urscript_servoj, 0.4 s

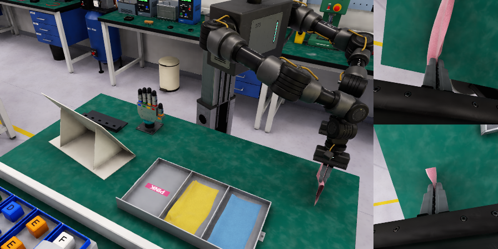R joints 85 7 -113 61 -75 -6 33, 624 -191 134, 10 -24 -97, -93 -38 0, 2. L joints 83 3 -107 76 -56 -5 96, 555 -27 133, 11 -24 -97, -92 -38 -1, 3. Torso joints 887. Base. Camera 851 -1068 924, -61 53 -59, 65 76 1
servoj([1.4842, 0.1306, -1.9657, 1.0590, -1.3117, -0.1007, 0.5816]) # right
rq_move(250) # right
servoj([1.4426, 0.0457, -1.8693, 1.3295, -0.9823, -0.0888, 1.6668]) # left
rq_move(249) # left
set_torso([0.887])
set_base([0.000, 0.000, 0.0000])

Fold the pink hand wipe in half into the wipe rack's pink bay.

servoj([1.5338, 0.1088, -1.9838, 1.0731, -1.3088, -0.0671, 0.5016]) # right
rq_move(251) # right
servoj([1.4702, 0.0748, -1.8199, 1.4300, -1.0523, -0.1376, 1.8338]) # left
rq_move(243) # left
set_torso([0.888])
set_base([0.000, 0.000, -0.0001])
